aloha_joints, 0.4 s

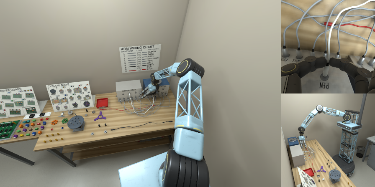R joints 36 72 33 73 -44 40 -79, 861 -235 113, 12 3 -99, 5 100 3, 4, tips 0 -16 159, 30 125 157, 0 12 161, -30 123 159. Torso joints 721. Base. Camera 17 177 1074, 67 -22 -71, -31 -95 0
[0.627, 1.262, 0.571, 1.275, -0.765, 0.703, -1.379, 0.03, 0.000, -0.016, 0.159, 0.030, 0.125, 0.157, 0.000, 0.012, 0.161, -0.030, 0.123, 0.159, 0.721, 0.000, 0.000, 0.000]

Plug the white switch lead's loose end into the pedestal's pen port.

[0.625, 1.269, 0.576, 1.254, -0.761, 0.716, -1.389, 0.00, 0.000, 0.003, 0.146, 0.030, 0.115, 0.165, 0.000, -0.016, 0.140, -0.030, 0.112, 0.167, 0.721, 0.000, 0.000, 0.000]
